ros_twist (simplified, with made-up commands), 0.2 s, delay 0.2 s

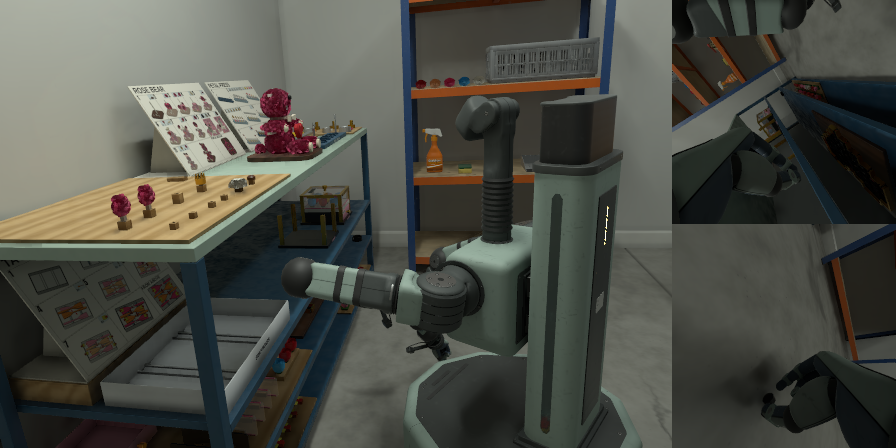R 407 -361 24, -33 -10 -94, 44 -90 -6, 11, tips 13 22 105, 13 56 105, 6 36 62, -8 34 55. L 485 22 423, 89 31 -34, -34 94 -4, 0, tips 13 -34 105, 14 -42 105, 5 -37 56, -8 -35 50. Base. Camera -416 989 1026, 67 -69 -28, -73 -68 -7

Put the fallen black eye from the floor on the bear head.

right_twist: {linear: {x: -0.005, y: -0.005, z: -0.019}, angular: {x: 0.00, y: 0.00, z: 0.00}}
right_gripper: {position: 0.012}
right_thumb: {thumb_x: 0.000, thumb_y: 0.000, thumb_z: 0.000}
right_index: {index_x: 0.000, index_y: 0.000, index_z: 0.000}
right_middle: {middle_x: 0.000, middle_y: 0.000, middle_z: 0.000}
right_ring: {ring_x: 0.000, ring_y: 0.000, ring_z: 0.000}
left_twist: {linear: {x: 0.000, y: 0.000, z: 0.000}, angular: {x: 0.00, y: 0.00, z: 0.00}}
left_gripper: {position: 0.000}
left_thumb: {thumb_x: 0.000, thumb_y: 0.000, thumb_z: 0.000}
left_index: {index_x: 0.000, index_y: 0.000, index_z: 0.000}
left_middle: {middle_x: 0.000, middle_y: 0.000, middle_z: 0.000}
left_ring: {ring_x: 0.000, ring_y: 0.000, ring_z: 0.000}
cmd_vel: {linear: {x: 0.000, y: 0.000}, angular: {z: 0.00}}
